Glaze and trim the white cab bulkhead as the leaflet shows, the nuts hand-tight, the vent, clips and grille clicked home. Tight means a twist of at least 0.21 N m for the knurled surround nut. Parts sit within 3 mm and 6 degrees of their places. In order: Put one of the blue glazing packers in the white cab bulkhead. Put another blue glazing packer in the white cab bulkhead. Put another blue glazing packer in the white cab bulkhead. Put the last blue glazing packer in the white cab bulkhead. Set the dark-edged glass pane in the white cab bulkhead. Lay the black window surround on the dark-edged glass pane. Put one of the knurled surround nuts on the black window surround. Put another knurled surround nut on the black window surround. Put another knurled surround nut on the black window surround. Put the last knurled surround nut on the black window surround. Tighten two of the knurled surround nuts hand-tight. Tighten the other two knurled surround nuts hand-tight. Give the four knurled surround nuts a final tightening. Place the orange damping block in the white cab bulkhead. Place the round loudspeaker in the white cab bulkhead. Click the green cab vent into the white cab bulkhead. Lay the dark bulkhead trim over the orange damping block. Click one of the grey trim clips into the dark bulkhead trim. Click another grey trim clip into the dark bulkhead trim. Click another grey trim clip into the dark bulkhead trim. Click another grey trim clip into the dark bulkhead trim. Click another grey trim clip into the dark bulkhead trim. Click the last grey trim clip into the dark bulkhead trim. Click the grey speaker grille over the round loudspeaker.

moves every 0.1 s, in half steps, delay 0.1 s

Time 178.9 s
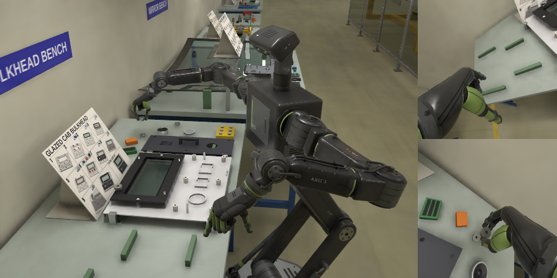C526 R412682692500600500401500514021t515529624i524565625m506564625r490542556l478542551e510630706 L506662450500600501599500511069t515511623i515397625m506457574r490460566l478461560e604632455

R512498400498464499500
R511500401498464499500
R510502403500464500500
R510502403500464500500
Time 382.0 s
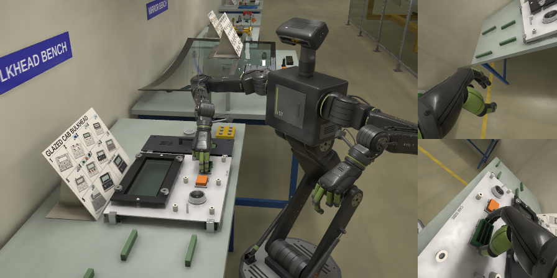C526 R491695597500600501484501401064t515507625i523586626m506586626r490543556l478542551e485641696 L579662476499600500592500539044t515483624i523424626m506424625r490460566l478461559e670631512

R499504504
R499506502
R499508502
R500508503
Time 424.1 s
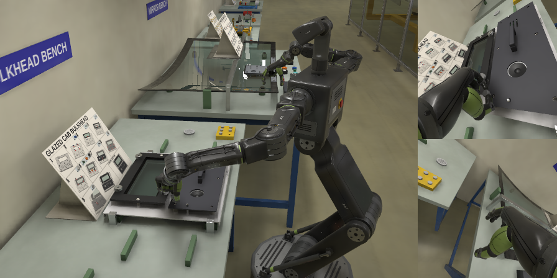C526 R582661763500600500407500537081t515499625i524594626m507595625r490540566l479540559e679627744 L464689528499600503537504407006t518468606i518440608m507455563r490457555l478458550e542631514

L506502500
L503506500
L502508501
L499508502
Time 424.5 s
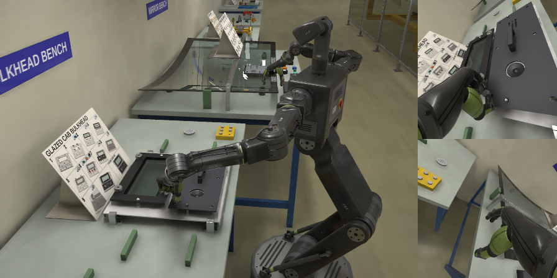C526 R583661763500600500407500537081t515499625i524594626m507595625r490540566l479540559e679627744 L465690527499600503537504407006t518468606i518440608m507455563r490457555l478458550e543631514

L500508503
L502508501
L503508500
L503510500
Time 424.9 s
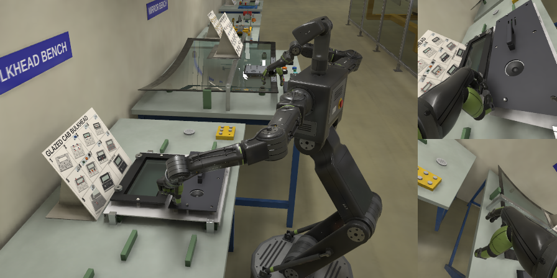C526 R582661763500600500407500537081t515499625i524594626m507595625r490540566l479540559e679627744 L465692528499600503537504407006t518468606i518440608m507455563r490457555l478458550e543631514

L500498500
Lt501496499i501504499
Li500503500
Lt500497499
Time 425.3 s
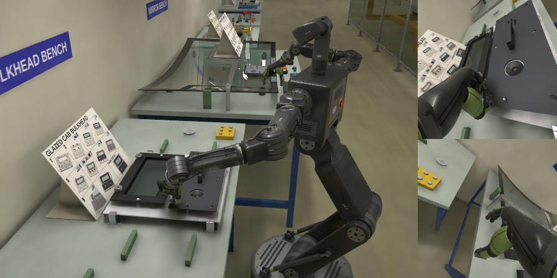C526 R582661763500600500407500537081t515499625i524594626m507595625r490540566l479540559e679627744 L465692527499600503537504407000t518463604i519446605m507455563r490457555l478458550e543631514

Lt500497499i500502500
hold
Lt499502502i499495502m500501511r500503511l501503509
L502502501
L502506501i499496502
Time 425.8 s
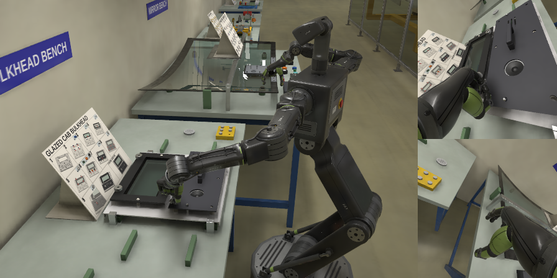C526 R583661763500600500407500537081t515499625i524594626m507595625r490540566l479540559e679627744 L465692527499600503537504407000t518461604i519447606m507456565r490459558l478459552e543631514

L500510500t500501501r500500502
L499510502t500500501
L500510503
L502508501
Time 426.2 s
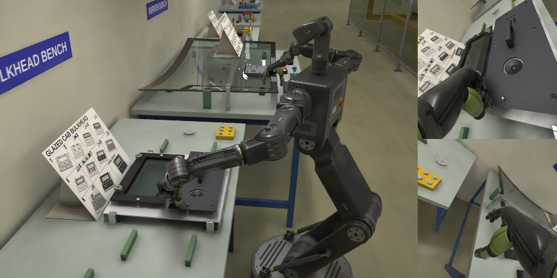C526 R582661763500600500407500537081t515499625i524594626m507595625r490540566l479540559e679627744 L465694527499600503537504407000t517463606i518443608m507457574r490460566l479461559e542631514

L502506501
Lm499500502
hold
hold
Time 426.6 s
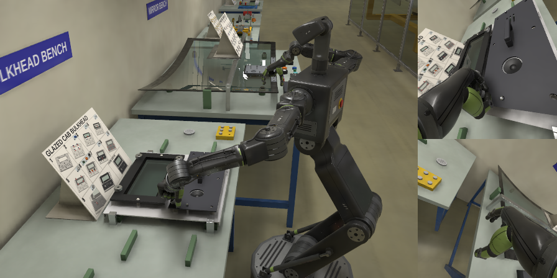C526 R583661763500600500407500537081t515499625i524594626m507595625r490540566l479540559e679627744 L465695527499600503537504407000t518463606i518443608m506457573r490460566l479461559e542631514

hold
Lt500509500i499491500
L500500503t500512499i499487499
Lt500515500i499487499
